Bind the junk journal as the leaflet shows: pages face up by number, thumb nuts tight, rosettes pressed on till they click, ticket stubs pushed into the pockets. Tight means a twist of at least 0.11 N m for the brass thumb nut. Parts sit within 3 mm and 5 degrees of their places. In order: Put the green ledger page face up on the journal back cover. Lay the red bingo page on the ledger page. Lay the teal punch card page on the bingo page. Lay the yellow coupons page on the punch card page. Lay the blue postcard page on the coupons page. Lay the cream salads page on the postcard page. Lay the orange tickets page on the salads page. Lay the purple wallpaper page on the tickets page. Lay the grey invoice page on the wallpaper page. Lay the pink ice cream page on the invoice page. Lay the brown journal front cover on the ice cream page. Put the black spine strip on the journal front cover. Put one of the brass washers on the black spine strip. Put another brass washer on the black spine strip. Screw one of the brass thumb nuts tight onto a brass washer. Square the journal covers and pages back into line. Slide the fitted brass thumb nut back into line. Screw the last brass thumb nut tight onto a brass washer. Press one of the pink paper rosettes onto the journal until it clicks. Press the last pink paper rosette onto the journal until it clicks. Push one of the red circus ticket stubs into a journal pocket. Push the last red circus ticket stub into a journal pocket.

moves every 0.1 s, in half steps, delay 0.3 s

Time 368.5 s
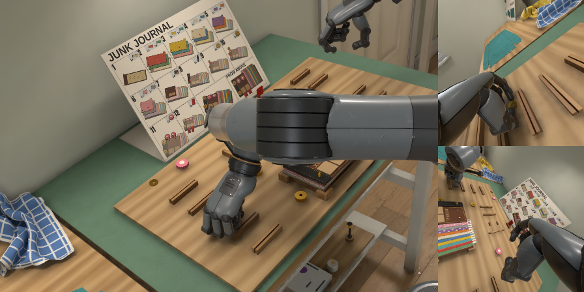C537 R555647520499600499401499512021t517521607i526572609m506544575r487541567e663587546 L479692429500600501566499575006t517471608i525442611m506456575r487460566e511595379

L500484500t502493496i500506495m500500497r500500498
L500484500r500500497e504486499
L500486500m500500497
L500486500m500500497r500500497
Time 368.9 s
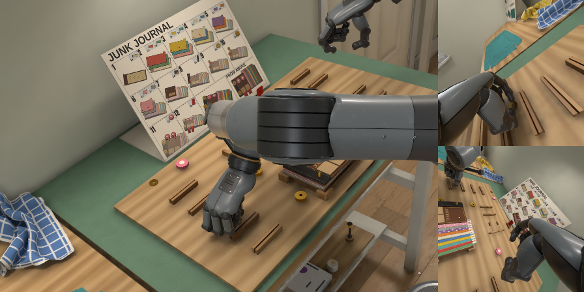C537 R555647520499600499401499512021t517521607i526572609m506544575r487541567e663587546 L479689429500600501566499575005t516471610i525443611m506456575r487460566e512594378

L499490498
L499494498m500500497r500500497
hold
Lm500500497r500500497
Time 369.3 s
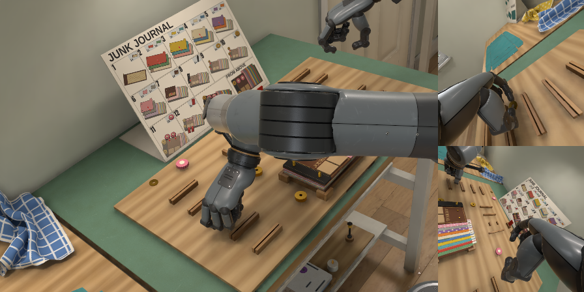C537 R555647520499600499401499512021t517521607i526572609m506544575r487541567e663587546 L479686429500600501566499575006t516472609i525443610m506456571r487460563e513592378

hold
Lm500500497r500499498
hold
L503496501
